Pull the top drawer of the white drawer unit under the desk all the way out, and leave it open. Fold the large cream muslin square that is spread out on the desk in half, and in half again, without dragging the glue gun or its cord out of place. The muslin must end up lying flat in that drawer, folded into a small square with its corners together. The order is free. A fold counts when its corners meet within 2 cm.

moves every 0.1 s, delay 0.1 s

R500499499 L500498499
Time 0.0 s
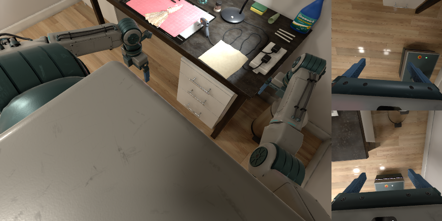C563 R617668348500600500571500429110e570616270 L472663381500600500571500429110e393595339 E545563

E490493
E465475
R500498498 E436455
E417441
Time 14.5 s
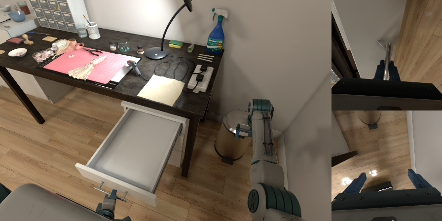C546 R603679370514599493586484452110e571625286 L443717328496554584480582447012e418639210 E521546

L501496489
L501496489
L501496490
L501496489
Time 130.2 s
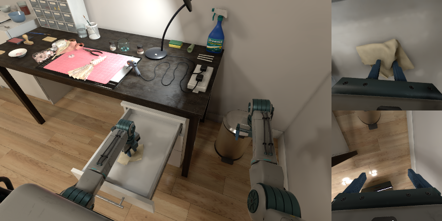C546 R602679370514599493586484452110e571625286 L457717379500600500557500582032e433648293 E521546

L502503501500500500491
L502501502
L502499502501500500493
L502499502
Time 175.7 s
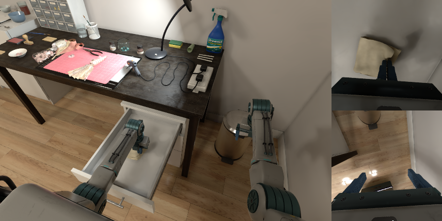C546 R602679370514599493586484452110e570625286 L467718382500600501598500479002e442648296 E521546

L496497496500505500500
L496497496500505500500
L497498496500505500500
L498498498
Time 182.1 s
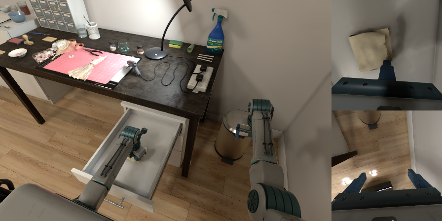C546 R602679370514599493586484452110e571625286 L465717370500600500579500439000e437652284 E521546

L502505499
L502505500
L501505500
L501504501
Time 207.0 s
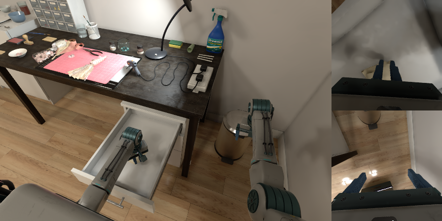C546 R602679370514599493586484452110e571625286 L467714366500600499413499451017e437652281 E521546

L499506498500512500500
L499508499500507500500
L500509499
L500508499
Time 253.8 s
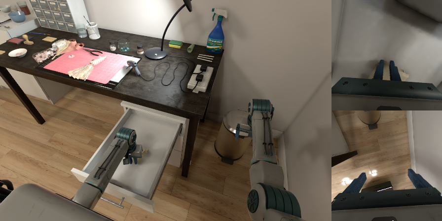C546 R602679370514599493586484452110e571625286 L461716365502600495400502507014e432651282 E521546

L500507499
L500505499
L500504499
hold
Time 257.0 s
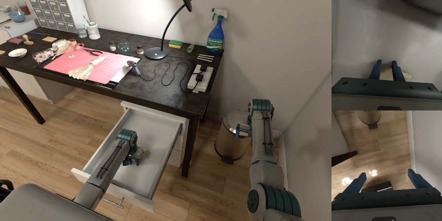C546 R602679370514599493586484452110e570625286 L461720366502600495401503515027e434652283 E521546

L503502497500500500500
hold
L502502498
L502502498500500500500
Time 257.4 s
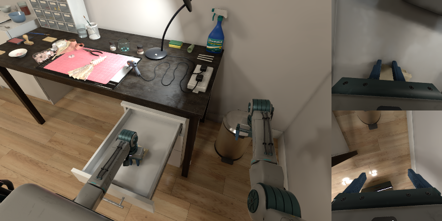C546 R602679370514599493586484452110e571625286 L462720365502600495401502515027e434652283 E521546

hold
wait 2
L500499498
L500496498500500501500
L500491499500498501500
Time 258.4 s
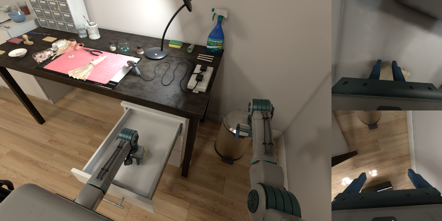C546 R602679370514599493586484452110e571625286 L463716365501600495401501510027e434652282 E521546

L510494504500479500509
L511497504500477500500
L511497504500477500500
L511497505500477500500
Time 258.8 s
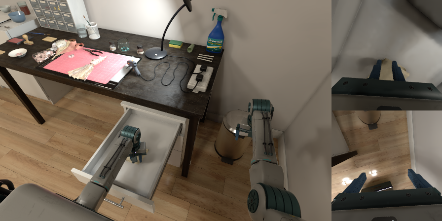C546 R602679370514599493586484452110e570625286 L466714366501600495401501485027e437652283 E521546

L510498505500477500500
L510499505500477500500
L509499505500477500500
L509499506500477500500
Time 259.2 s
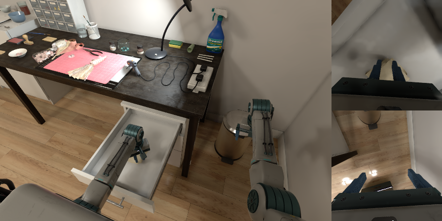C546 R602679370514599493586484452110e570625286 L470714368503600496410501457027e440652285 E521546

L508499506500477500500
L508500506500477500500
L508501505500478500500
L507501505500480501500
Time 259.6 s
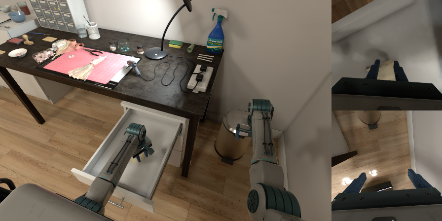C546 R602679370514599493586484452110e570625286 L473714371504600497426501433036e442651287 E521546

L506500504500483501500
L504499503500489500500
hold
hold
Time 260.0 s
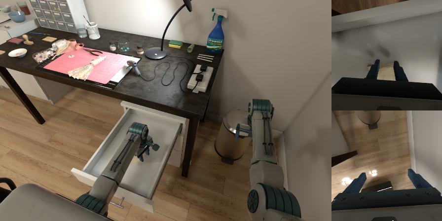C546 R602679370514599493586484452110e570625286 L475715372504600497442500419036e444651288 E521546

hold
L501502501500494500500
L502505502500489501500
L502507502499489501500
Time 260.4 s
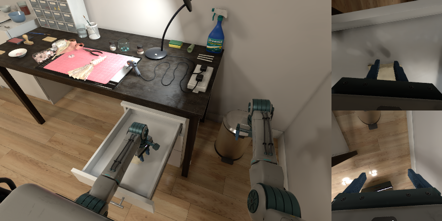C546 R602679370514599493586484452110e570625286 L475715373504600497444500417036e444651289 E521546

L501507501499492501500
L500506500
L500505500
L499503500
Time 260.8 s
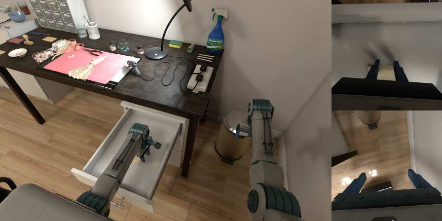C546 R602679370514599493586484452110e570625286 L475718373504600497454499411036e446650290 E521546

L499502500
L499501500
L500501500
L500501500
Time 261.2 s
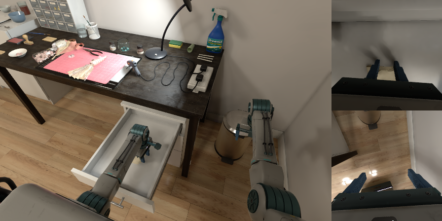C546 R602679370514599493586484452110e570625286 L475720374504600497454499411036e446650290 E521546

L500502499
hold
hold
L500501499502500499500
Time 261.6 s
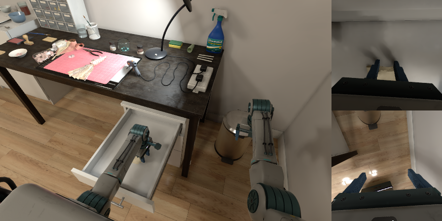C546 R602679370514599493586484452110e570625286 L475720374504600497454499411036e446650291 E521546

L500500499504499498500
L500500499504498498500
L500500499502496498500
L500501499500497500500
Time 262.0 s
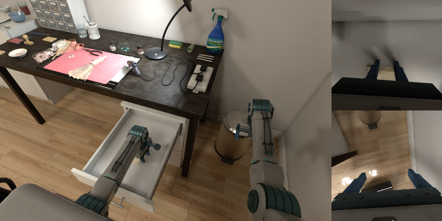C546 R602679370514599493586484452110e571625286 L475720374505600501456503410036e445651289 E521546

L500501499498498501500
L500502499497500501500
L500502499497500501500
hold
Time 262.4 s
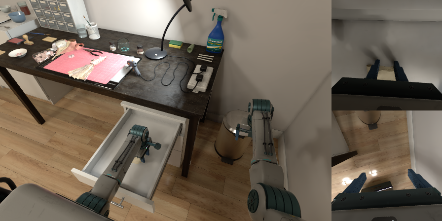C546 R602679370514599493586484452110e570625286 L475720374504600499457501410036e445651289 E521546

L500501499499500500500
hold
hold
L500499500
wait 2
L500499499
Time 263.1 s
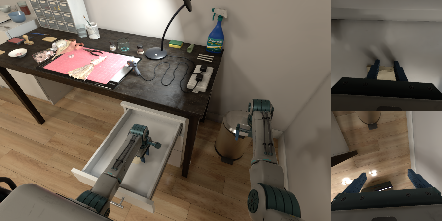C546 R602679370514599493586484452110e570625286 L475720374504600497457499410036e446650290 E521546

hold
L500500499500500500507
L500501498
L499502497499500500515
L499502496
L498502495499500501500
L498502495
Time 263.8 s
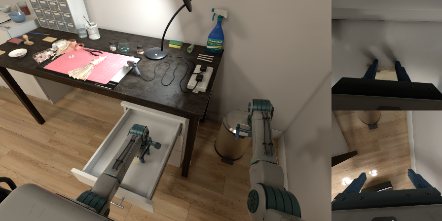C546 R602679370514599493586484452110e570625286 L475720374504600497457499410044e445650290 E521546

L498502495
L498502495
hold
hold
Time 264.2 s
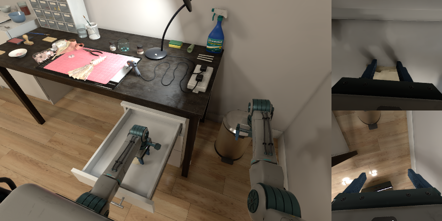C546 R602679370514599493586484452110e570625286 L475720373503600497457499410051e445651289 E521546

hold
L500499497500500500500
L500495497500500499490
L500490497501500499500
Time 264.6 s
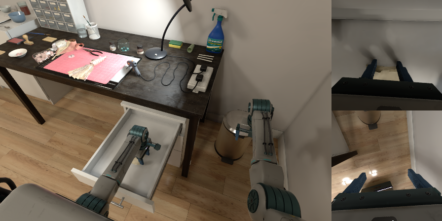C546 R602679370514599493586484452110e570625286 L474720372504600498457499410051e445651289 E521546

L500486498503499499490
L499487497503493499500
L496490497503486499500
L494495496502481499500
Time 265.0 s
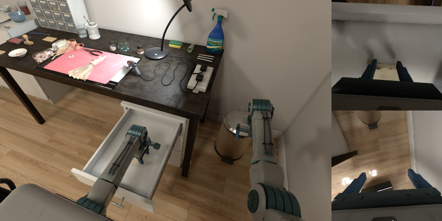C546 R602679370514599493586484452110e570625286 L474716372505600501462503408051e443652286 E521546

L494497496501479500500
L495499497500478500490
L496501498500478500500
L497504499499481500500
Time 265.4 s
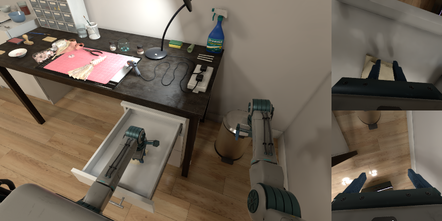C546 R602679370514599493586484452110e571625286 L472715371505600503484504401031e441652283 E521546

L497505500499485500500
L498506500500491500500
L499506500
L500506499
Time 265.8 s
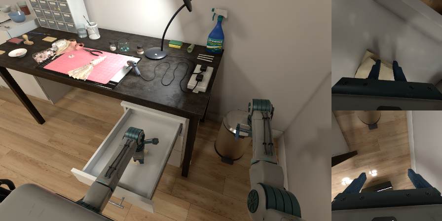C546 R602679370514599493586484452110e571625286 L471718371505600503504503400031e440652283 E521546

L501505499
L501504499500500500500
L501503499
L500502499
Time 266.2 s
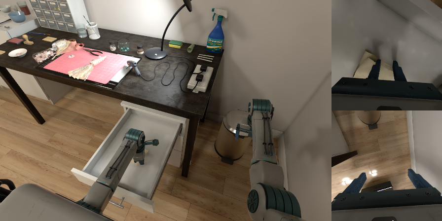C546 R602679370514599493586484452110e570625286 L471720371504600503505503400031e441652283 E521546

hold
hold
L500499500
hold
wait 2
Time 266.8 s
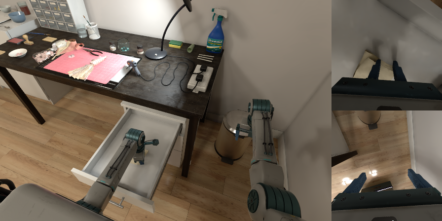C546 R602679370514599493586484452110e571625286 L471720371504600503505503400031e441652284 E521546

hold
L500501499500501500506
L500502499500502500511
L501502500500505500500
L501502501500507500500
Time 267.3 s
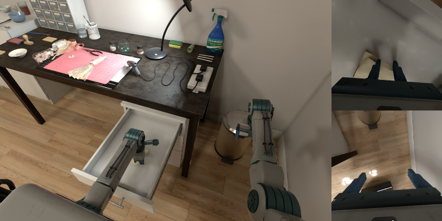C546 R602679370514599493586484452110e570625286 L471720371504600503504503400031e441652284 E521546

L502502501499509500500
L502502501499508500500
L501502501500506500500
hold
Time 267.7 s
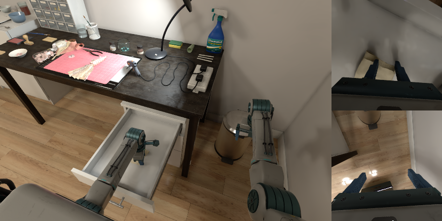C546 R602679370514599493586484452110e570625287 L472720372504600502495502400042e442652286 E521546

hold
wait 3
L500498500
L501495500
L501489500
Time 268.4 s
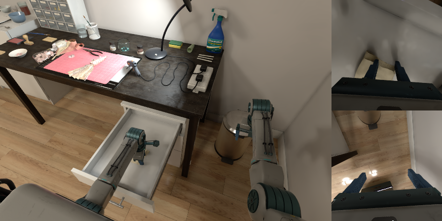C546 R602679370514599493586484452110e570625287 L472720372504600502492503400042e442652286 E521546

L503483500
L504479502499500501500
L506479505499500502500
L506483507499500503500
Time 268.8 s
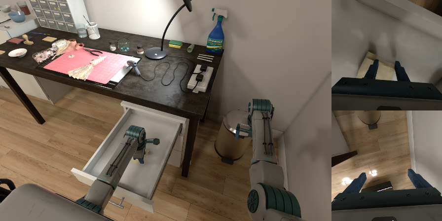C546 R602679370514599493586484452110e571625286 L473715372504600502492502400042e442652285 E521546

L506488507499500503500
L503492505499500503500
hold
L500498500
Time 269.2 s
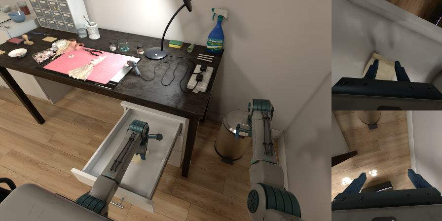C546 R602679370514599493586484452110e570625286 L475711374501600501492501400042e445651288 E521546

hold
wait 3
L500500500
hold
hold
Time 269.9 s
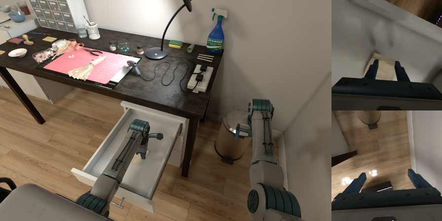C546 R602679370514599493586484452110e570625286 L475711375500600500492500400042e445651289 E521546

hold
L498491499500500500503
L496483499500500500519
L492471500
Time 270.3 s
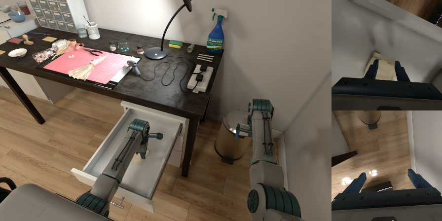C546 R602679370514599493586484452110e570625286 L474709375500600500492500400042e445651289 E521546

L489461501500500500535
L485452501
L481448501500500500503
L473448502
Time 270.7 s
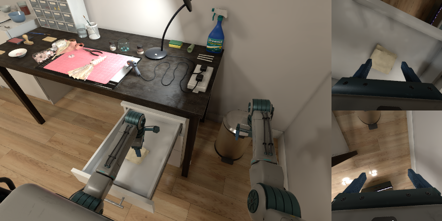C546 R602679370514599493586484452110e570625286 L470695375500600500492500400081e441650290 E521546

L466449502
L459451503
L453453503
L450454503
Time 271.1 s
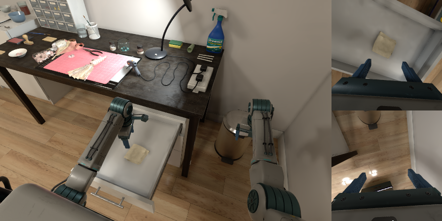C546 R602679370514599493586484452110e571625286 L458678376500600501492501400080e427647294 E521546

L448454503
L448454502
L449455502
L453457502
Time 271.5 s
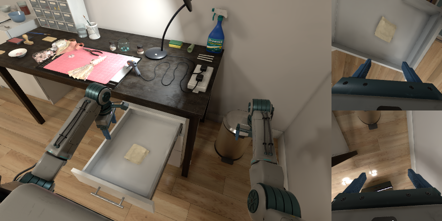C546 R602679370514599493586484452110e571625286 L439662378500600501492501400080e405636299 E521546

L457461502
L466469502
L475477501
L487486500
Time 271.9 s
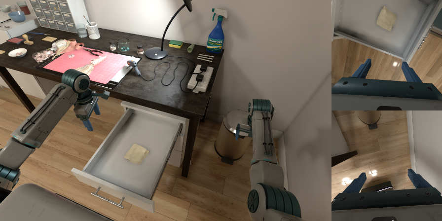C546 R602679370514599493586484452110e571625286 L425649379500600500492500400080e385621302 E521546

hold
L499497499
hold
hold
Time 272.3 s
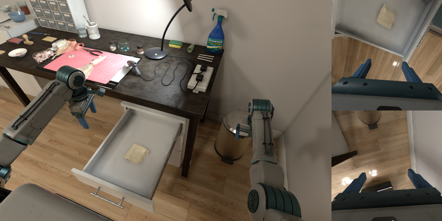C546 R602679370514599493586484452110e571625286 L422647379500600500492500400080e381617302 E521546

hold
hold
hold
hold
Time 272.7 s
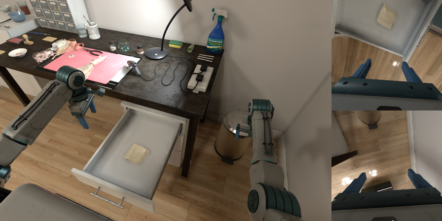C546 R602679370514599493586484452110e571625286 L422647379500600500492500400080e381616302 E521546

hold
hold
hold
hold
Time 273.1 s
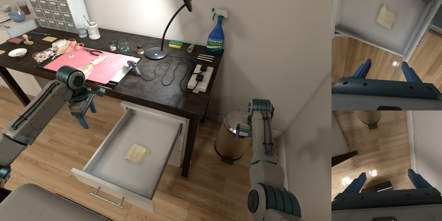C546 R602679370514599493586484452110e571625286 L422647379500600500492500400080e381617302 E521546

done
